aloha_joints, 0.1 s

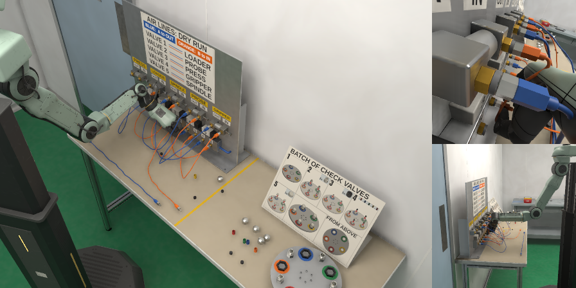R joints 18 23 68 -44 -84 113, 601 -334 64, 28 -23 -93, -54 -84 5, 6, tips 22 38 129, 24 75 131, 8 52 86, -13 49 78. Torso joints 791. Base. Camera -844 -903 1464, 69 18 -70, 25 -97 0
[0.319, 0.401, 1.186, -0.766, -1.461, 1.978, 0.05, 0.022, 0.038, 0.129, 0.024, 0.075, 0.131, 0.008, 0.052, 0.086, -0.013, 0.049, 0.078, 0.791, 0.000, 0.000, 0.000]

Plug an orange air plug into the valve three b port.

[0.319, 0.403, 1.185, -0.766, -1.468, 1.975, 0.05, 0.022, 0.038, 0.129, 0.023, 0.075, 0.131, 0.008, 0.051, 0.088, -0.013, 0.048, 0.080, 0.791, 0.000, 0.000, 0.000]
